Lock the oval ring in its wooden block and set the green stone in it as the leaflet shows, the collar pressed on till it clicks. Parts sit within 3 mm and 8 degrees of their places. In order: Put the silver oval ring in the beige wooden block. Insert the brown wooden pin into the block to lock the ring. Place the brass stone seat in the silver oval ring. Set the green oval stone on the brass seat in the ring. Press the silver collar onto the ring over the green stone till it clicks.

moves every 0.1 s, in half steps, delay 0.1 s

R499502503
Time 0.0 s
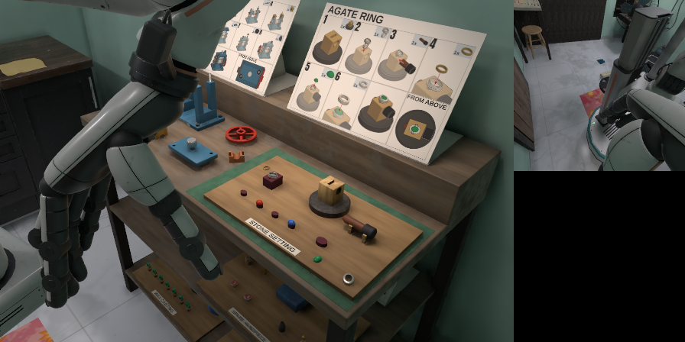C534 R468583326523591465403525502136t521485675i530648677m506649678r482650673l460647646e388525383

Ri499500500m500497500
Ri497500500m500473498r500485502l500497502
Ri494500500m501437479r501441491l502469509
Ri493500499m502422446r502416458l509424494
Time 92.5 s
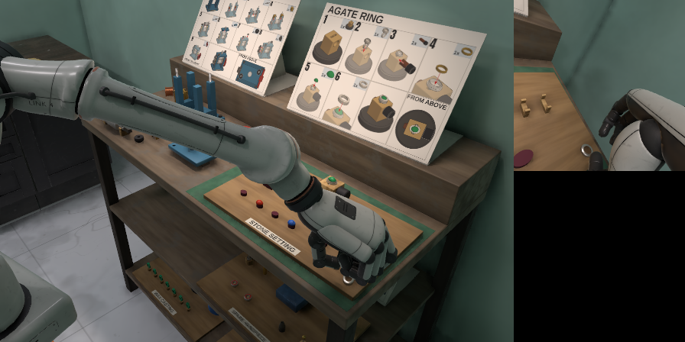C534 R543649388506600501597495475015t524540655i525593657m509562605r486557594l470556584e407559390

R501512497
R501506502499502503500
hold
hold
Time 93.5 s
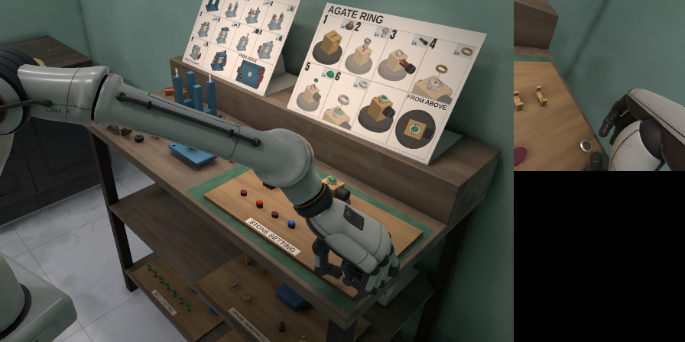C534 R543652386500600500596500473015t524540655i525593657m509562605r486557594l470556584e411561390

hold
R500502504
R500504509
R501506511
R501508511
R501508511
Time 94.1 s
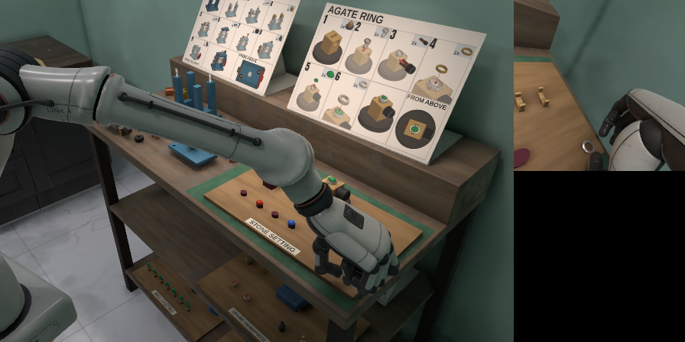C534 R544653387500600500596500473015t524540655i525593657m509562605r486557594l470556584e411561391

R501508511
R500510509
R500510509
R499510507499500498500
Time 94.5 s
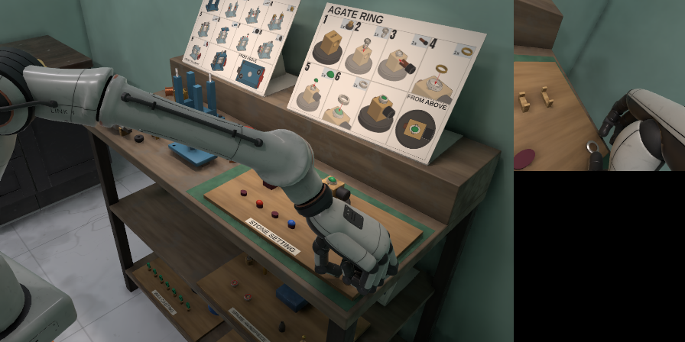C534 R544654389500600500596500473015t524540655i525593657m509562605r486557594l470556584e412562391

R499510507
R500510504
R499510503
R499508503
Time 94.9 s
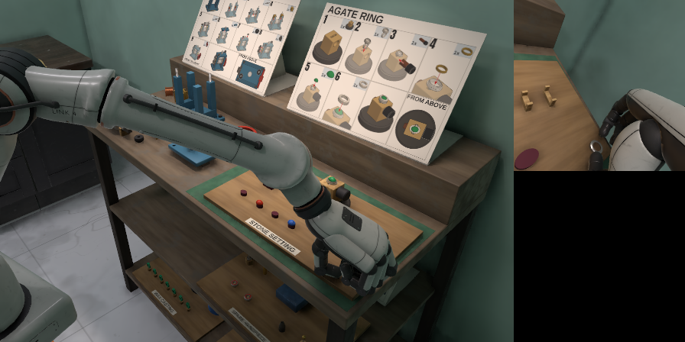C534 R544656389500600500596500473015t524540655i525593657m509562605r486557594l470556584e412562392

R499508503
R499508503
R499508503
R499510503
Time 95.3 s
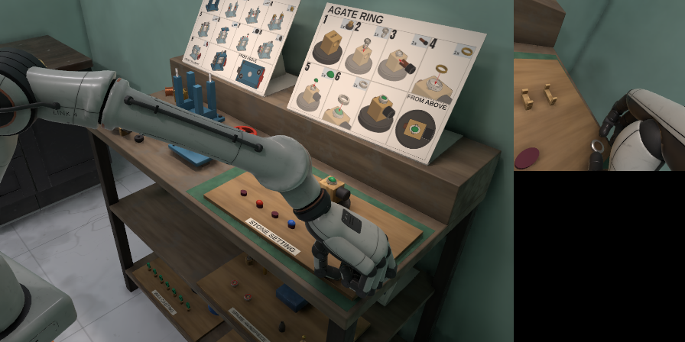C534 R544657389501600500596499473015t524540655i525593656m509562605r486557594l470556584e412562392

R499502503
Ri499500501
hold
R499502503
hold
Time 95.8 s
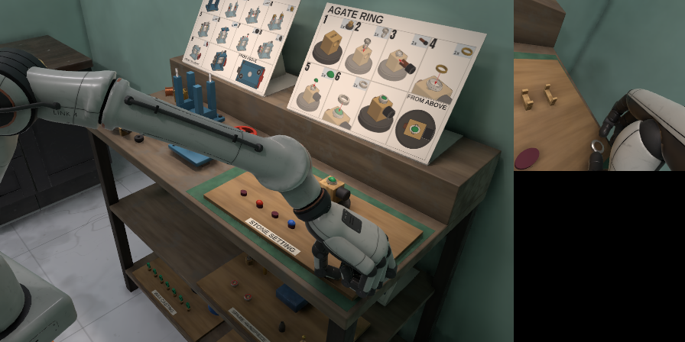C534 R544657389500600500596500473015t524540655i524593657m509562605r486557594l470556584e412562392

hold
Rt500505500i501495500
hold
Ri501495500
Rt500503500i500495500
Ri500495500
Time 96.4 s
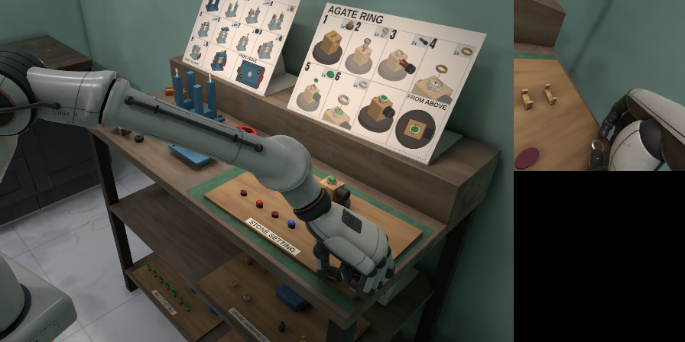C534 R544657389500600500596500473008t524545655i525588657m509562605r486557594l470556584e412562391

Rt500502499i500495500
Rt500503499i501495500
Rt500504500i500499500
R497504504t500500499i500498499
Rt500502498i500496497m500500497r500501497l501500497
